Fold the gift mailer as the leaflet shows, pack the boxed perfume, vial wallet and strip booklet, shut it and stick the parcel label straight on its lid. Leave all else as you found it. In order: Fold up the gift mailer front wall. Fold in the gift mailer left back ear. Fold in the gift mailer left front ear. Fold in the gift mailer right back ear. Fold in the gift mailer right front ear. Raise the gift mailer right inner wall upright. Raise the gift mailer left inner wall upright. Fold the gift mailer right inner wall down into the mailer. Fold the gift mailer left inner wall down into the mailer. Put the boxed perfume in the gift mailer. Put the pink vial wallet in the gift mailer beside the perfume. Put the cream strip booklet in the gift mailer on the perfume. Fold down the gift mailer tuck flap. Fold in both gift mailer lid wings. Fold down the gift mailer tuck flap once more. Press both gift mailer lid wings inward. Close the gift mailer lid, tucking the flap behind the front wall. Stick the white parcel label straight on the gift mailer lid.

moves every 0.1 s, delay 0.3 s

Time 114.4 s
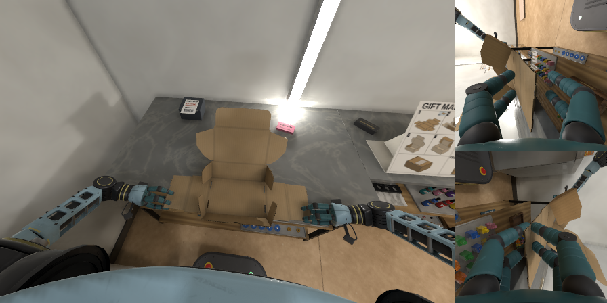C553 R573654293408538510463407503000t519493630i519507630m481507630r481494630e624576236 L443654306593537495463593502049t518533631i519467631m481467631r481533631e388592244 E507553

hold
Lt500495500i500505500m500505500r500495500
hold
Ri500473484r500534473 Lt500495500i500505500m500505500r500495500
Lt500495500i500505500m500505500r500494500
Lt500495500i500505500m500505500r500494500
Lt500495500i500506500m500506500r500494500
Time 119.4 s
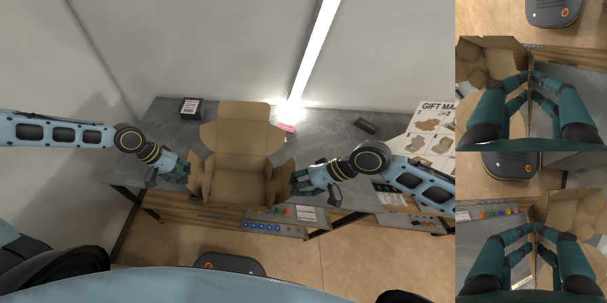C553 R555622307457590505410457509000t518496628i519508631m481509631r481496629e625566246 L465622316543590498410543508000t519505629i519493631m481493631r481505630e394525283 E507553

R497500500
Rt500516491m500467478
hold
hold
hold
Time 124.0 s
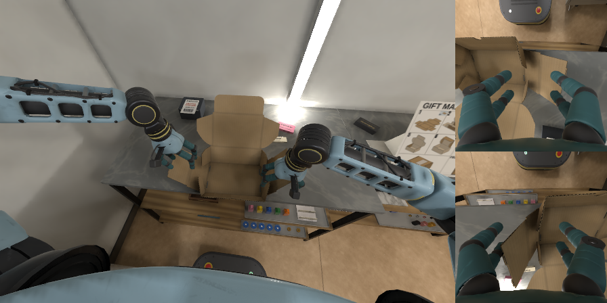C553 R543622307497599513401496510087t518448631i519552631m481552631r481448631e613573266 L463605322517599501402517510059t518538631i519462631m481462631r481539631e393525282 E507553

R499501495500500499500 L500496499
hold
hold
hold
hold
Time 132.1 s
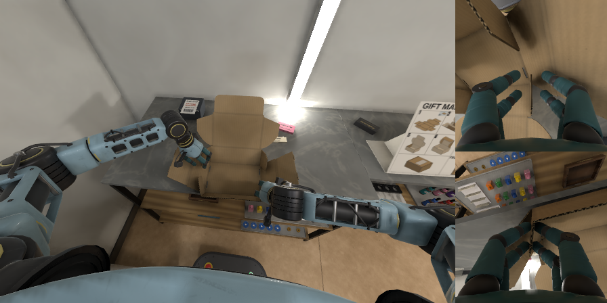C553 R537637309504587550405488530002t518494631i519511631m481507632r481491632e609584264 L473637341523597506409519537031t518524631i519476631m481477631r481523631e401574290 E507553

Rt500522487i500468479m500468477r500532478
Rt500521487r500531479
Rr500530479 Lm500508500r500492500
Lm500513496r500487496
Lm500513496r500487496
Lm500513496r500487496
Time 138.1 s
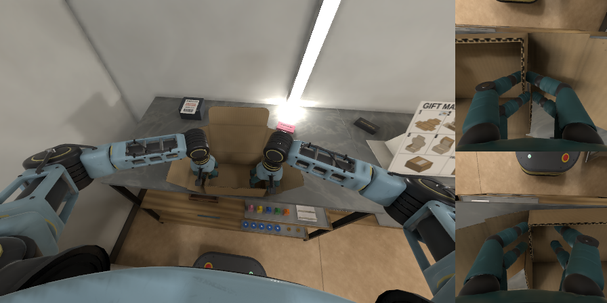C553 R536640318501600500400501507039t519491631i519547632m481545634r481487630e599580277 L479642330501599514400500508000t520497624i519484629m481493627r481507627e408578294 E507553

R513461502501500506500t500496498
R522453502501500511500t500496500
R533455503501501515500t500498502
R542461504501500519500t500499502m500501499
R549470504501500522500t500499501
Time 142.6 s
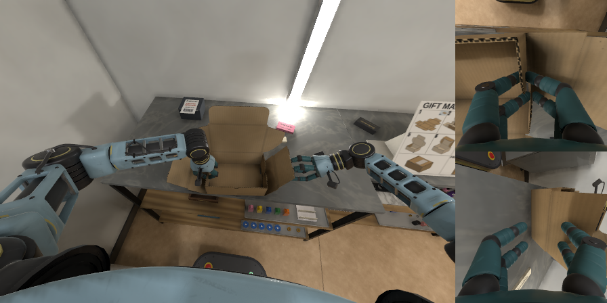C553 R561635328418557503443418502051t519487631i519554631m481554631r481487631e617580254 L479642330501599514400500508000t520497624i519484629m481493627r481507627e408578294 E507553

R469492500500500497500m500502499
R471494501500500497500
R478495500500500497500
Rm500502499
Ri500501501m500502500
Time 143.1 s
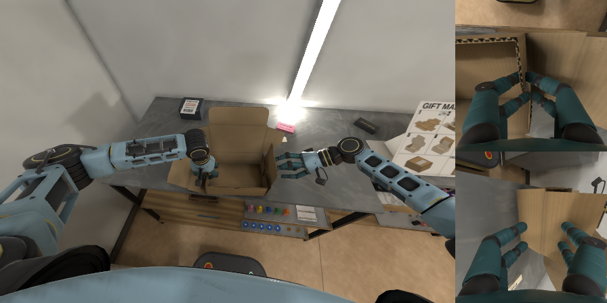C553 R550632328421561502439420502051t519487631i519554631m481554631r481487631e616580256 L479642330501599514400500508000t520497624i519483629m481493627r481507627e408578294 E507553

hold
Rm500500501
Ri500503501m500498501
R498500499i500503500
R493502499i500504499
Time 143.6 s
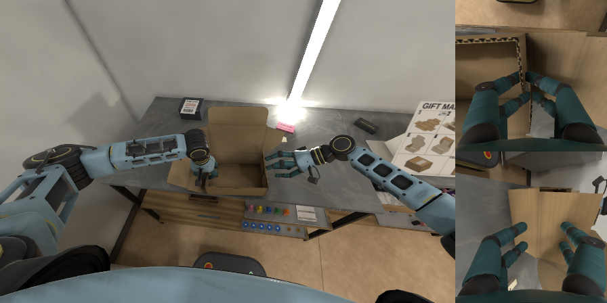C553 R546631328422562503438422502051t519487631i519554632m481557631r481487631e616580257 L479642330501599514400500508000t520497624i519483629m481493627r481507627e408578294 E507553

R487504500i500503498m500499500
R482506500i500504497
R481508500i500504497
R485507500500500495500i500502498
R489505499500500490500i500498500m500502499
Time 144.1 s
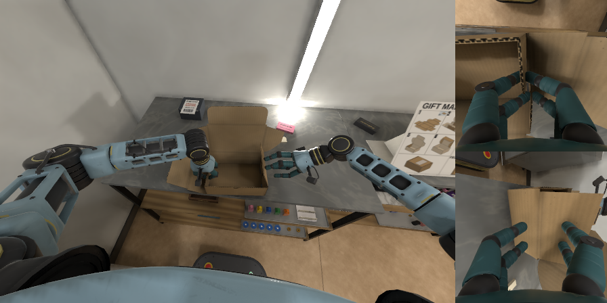C553 R543632328422562502438422502053t519487631i519556631m481554631r481487631e615581257 L479642330501599514400500508000t520497624i519483629m481493627r481507627e408578294 E507553

R492502500500500486500i500497502
R494500500500500484500i500497502m500502500
R495499500499500482500m500502500
R496499499499500482500i500497502
R496499500499500482500i500495502m500501501
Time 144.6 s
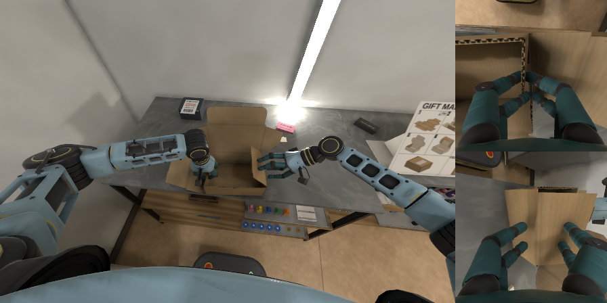C553 R540634328427569503431427502054t519487631i519556630m481554631r481487631e613580260 L479642330501599514400500508000t520497624i519483629m481493627r481507627e408578294 E507553

R496500499500500482500i500494502m500500501
R497500500500500482500i500494501m500498501
R497500500500500481500m500496501e492490519
R497499500499500481500i500496499m500496500
R497499500499500481500i500498499
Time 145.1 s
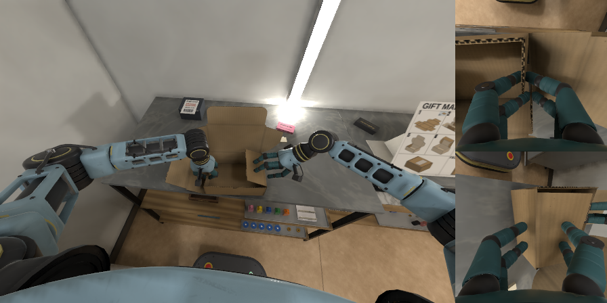C553 R539634328447585502416447503051t519487631i519554632m481556632r481487631e612577265 L479642330501599514400500508000t520497624i519483629m481493627r481507627e408578294 E507553

R498499500499500482500i500500499m500498499
R498499500499500483500i500501499
R498500499500500487500i500503500m500499499
R499500499i500504500m500500499
Ri500502501m500500501
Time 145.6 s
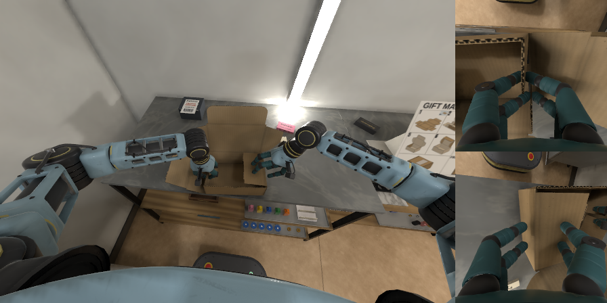C553 R538634328466594501406466503050t519487631i519553631m481554631r481487631e608573272 L479642330501599514400500508000t520497624i519483629m481493627r481507627e408578294 E507553

hold
hold
hold
hold
R497502500499500495500
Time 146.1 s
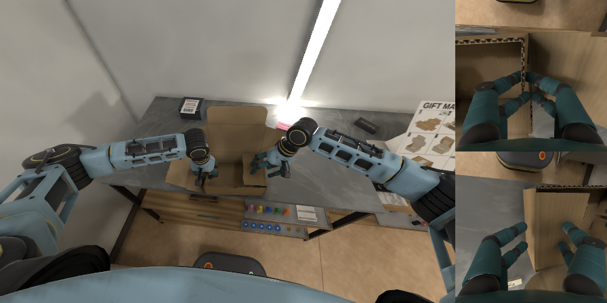C553 R538634328474597501403474503053t519487631i519556631m481554631r481487631e606573274 L479642330501599514400500508000t520497624i519483629m481493627r481507627e408578294 E507553

R495504501499499490500
R494508501499499489500
R494511501500499489500i500498500m500501500
R496515500500500490500i500497500
R498517500500500490500i500497499m500501499
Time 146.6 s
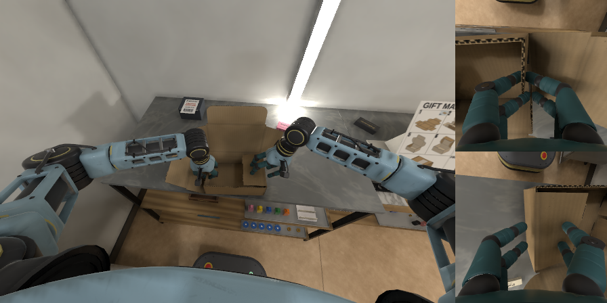C553 R537634329479598500402479503053t519487631i519556631m481554631r481487631e603573277 L479642330501599514400500508000t520497624i519483629m481493627r481507627e408578294 E507553

R499518499500500490500i500497499
R498516499500500490500
R499512499i500499501m500498501
Ri500500502m500497501
Ri500497503m500496502
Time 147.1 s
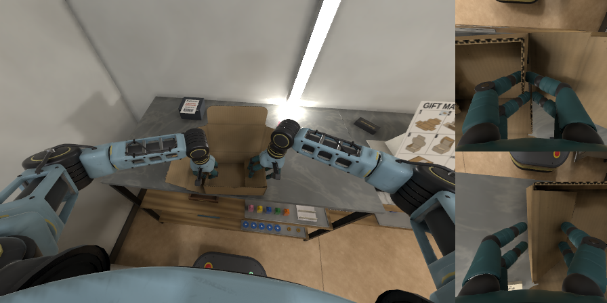C553 R537640329492600500400492503051t519487631i519554630m481556630r481487631e598574281 L479642330501599514400500508000t520497624i519483629m481493627r481507627e408578294 E507553

hold
Ri500497502
Ri500499501
Ri500501499m500500499
Ri500491501m500489501
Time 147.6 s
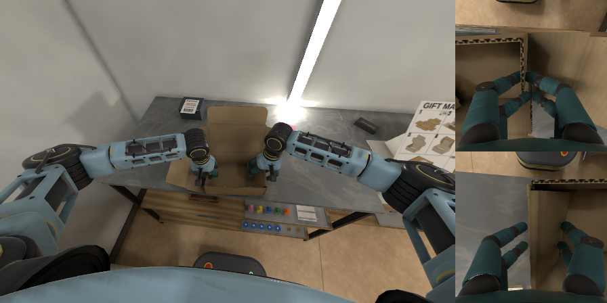C553 R536642329497600500400497503050t519487631i519553632m481553632r481487631e597575281 L479642330502599514400500508000t520497624i519483629m481493627r481507627e408578294 E507553

Ri500490501m500488501
Ri500491501
Rt500500501m500493501r500500499
Ri500496500m500496501
Rt499500501i500496500
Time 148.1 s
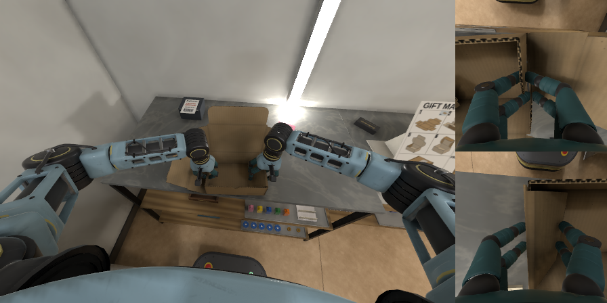C553 R536642329497600500400497503046t519486631i519548633m481547632r481486631e597575281 L479642330502599514400500508000t520496624i519483629m481493627r481507627e408578294 E507553

Ri500496500
hold
hold
hold
hold
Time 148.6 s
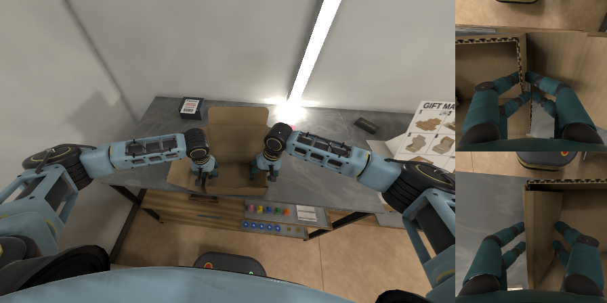C553 R536642329497600500400497503043t518485632i519544633m481545633r481485631e597575281 L479642330502599514400500508000t520496624i519483629m481493627r481507627e408578294 E507553

hold
R501501499
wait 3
Rt501501498i500496500
Rt502502497i500495500
Rt502502496i500494500
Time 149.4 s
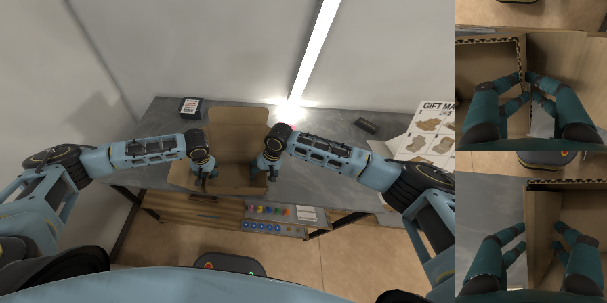C553 R536643329497600500400497503043t518486632i519544633m481544633r481486631e597575281 L479642330502599514400500508000t520496624i519483629m481493627r481507627e408578294 E507553

Ri500495500
Rt501502499
Rt499502502m500496500
R500501499
R500503499
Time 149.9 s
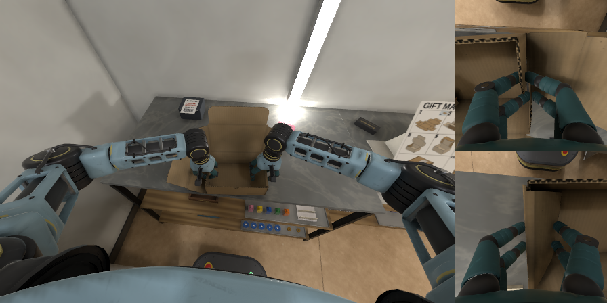C553 R536643329497600500400497503040t520486629i519542633m481544633r481486631e597575281 L479642330502599514400500508000t520496624i519483629m481493627r481507627e408578294 E507553

R500505499
R500506499
R500505499
hold
hold
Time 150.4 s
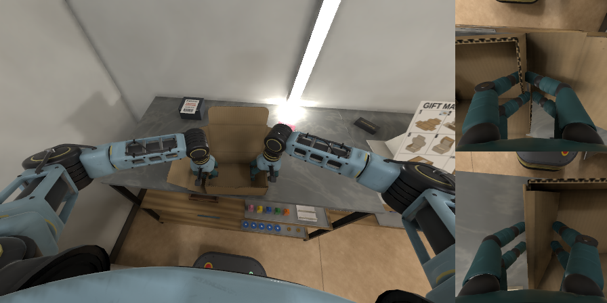C553 R536644329497600500400497503038t519487631i519541633m481541633r481486631e597575281 L479642330502599514400500508000t520496624i519483629m481493627r481507627e408578294 E507553

hold
Rt500499500i500496499m500498499
Ri500486499m500486499
Rt499499500
Ri500489500m500489500r500501501
R501500499t499501499i500494500m500495500
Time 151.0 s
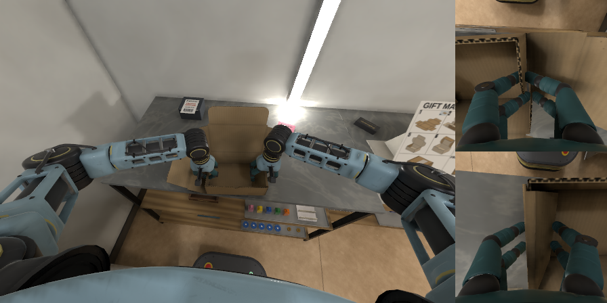C553 R536645329497600500400497502036t519486631i519538632m481539633r481486631e596576281 L479642330502599514400500508000t520496624i519483629m481493627r481507627e408578294 E507553

Rt500502499i500497500r500502501
Rt500503499r500503500
hold
hold
Rt501507497i500483495m500482495r500514494
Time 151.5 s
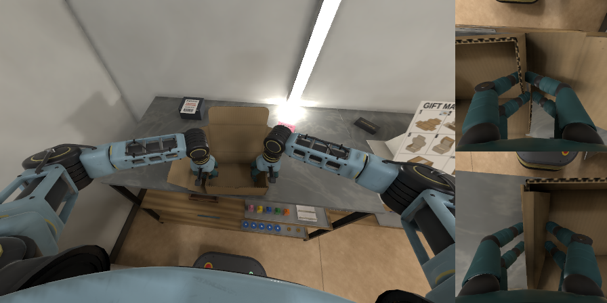C553 R536645329497600500400497503029t518485631i519530633m481531633r481486632e596576281 L479642330502599514400500508000t520496624i519483629m481493627r481507627e408578294 E507553

Rt501515493i500470489m500469488r500526486
Rt500521489i500462483m500461482r500534478
Ri500469486m500468485
Ri500476488m500475488r500528481 Lt499496499
Rt500514493i500478490m500478490r500527483 Lt498493497
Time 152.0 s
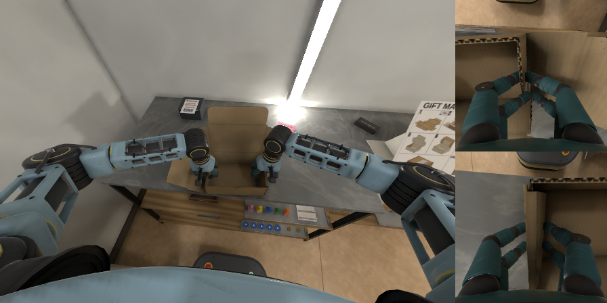C553 R537645329497600500400497503015t519490629i519521630m481522630r481490630e596576281 L479642330501599514400500508000t520496624i519483629m481493627r481507627e408578294 E507553

Rm500478489 Lt497489496
Ri500478489 Lt497486492
Lt498484490
Lt499482486
Lt500483486
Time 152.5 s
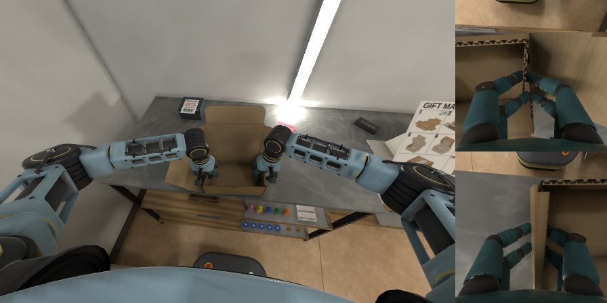C553 R537645329497600500400497503003t518496627i519515629m481515629r481496629e596576281 L479642330501599514400500508000t517496626i519482630m481493627r481507627e408578294 E507553

hold
hold
Lt500513506i500491500m500493500r500508501
Lt500519508i500487502r500507500
Lt500521509i500487502m500487504
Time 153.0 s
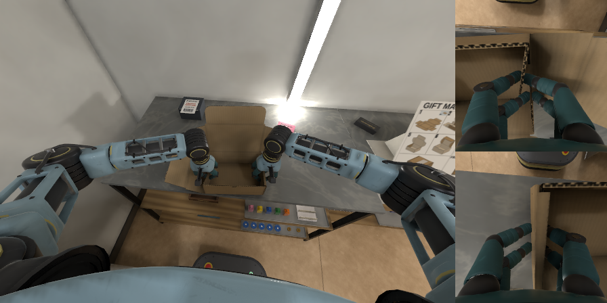C553 R537645329497600500400497503003t518496627i519515629m481515629r481496629e596576281 L479642330501599514400500508000t517493624i519480630m481493627r481507627e408578294 E507553

Lt500518505i500486501m500487504r500507500
Lt500504500i500486500m500487503r500503500
Lt500497498i500486500m500487503r500500501
Lt500493498i500486499m500487502
Li500487499m500486502
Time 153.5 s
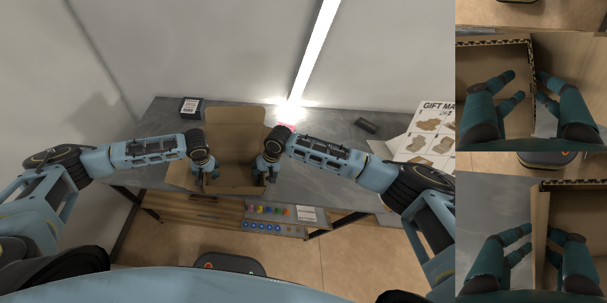C553 R536645329497600500400497503003t518496627i519515629m481515629r481496629e596576281 L479642330501599514400500508036t517517633i519464631m481479630r481516627e408578294 E507553

Li500490499m500488500r500499500
Lm500490499
Lm500491499
Ri500477488r500527481 Lm500491498
Lm500491498
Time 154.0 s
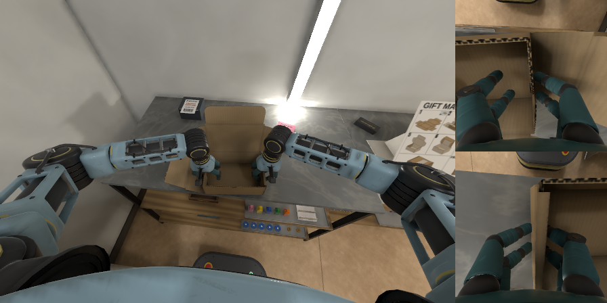C553 R537645329497600500400497503003t518496627i519515629m481516629r481496629e596576281 L479642330501599514400500508047t517510631i519447631m481461632r481515628e408578294 E507553

Lm500491498
L500497499499500500500m500493498
R500501499 L496482499495499499500
R500502499 L490466499490497497500
L479456500488497494500
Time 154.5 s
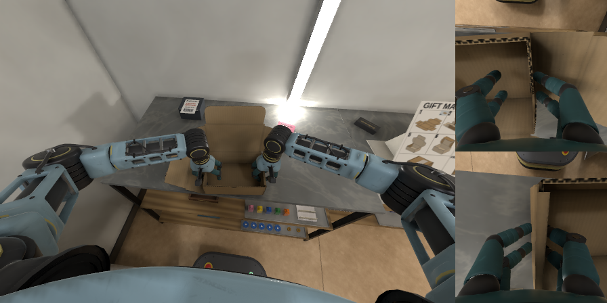C553 R537645329497600500400497503003t518496627i519515629m481516629r481496629e596576281 L479642330501599514400500508048t517510631i519446631m481449629r481515628e408578294 E507553

R500501499 L468455501489497490500
L456462501492498487500t500501500m500499501r500499501
L448470501495499484500t501502500r500499502
L442480501497500482500t501503500m500500502r500499502
L439488503498500480500t502503500m500500502r500499502
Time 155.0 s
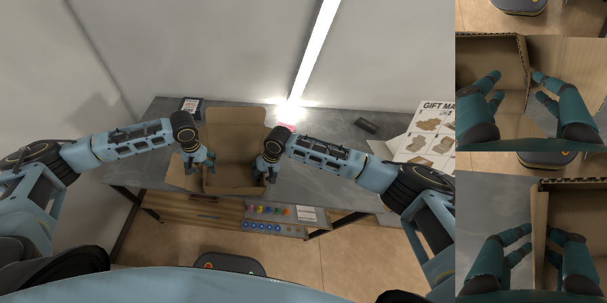C553 R536646329497600500400497503003t518496627i519515629m481516629r481496629e596576281 L471628330510599502401510504048t517510631i519446630m481447629r481515628e399572290 E507553

R500500499 L437496504498500479500
L437501504499500478500i500500501
L437506504499500478500
L438511504500500477500
L442519504500500477500
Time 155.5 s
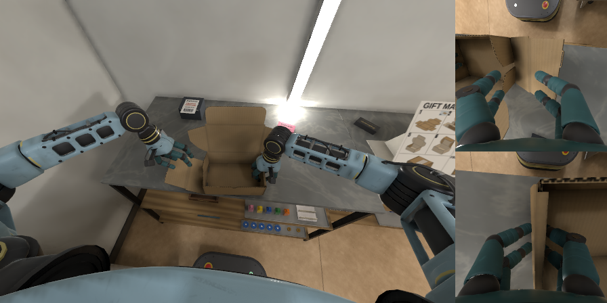C553 R537646329497600500400497503003t518496627i519515629m481516629r481496629e597576281 L449623331535593498407535503051t519513631i519446631m481446631r481514631e383563272 E507553

L449528504500499477500m500499500
L464539503500499479500e503512503
L478545500500499481500
L490536499
L496522498501500493500
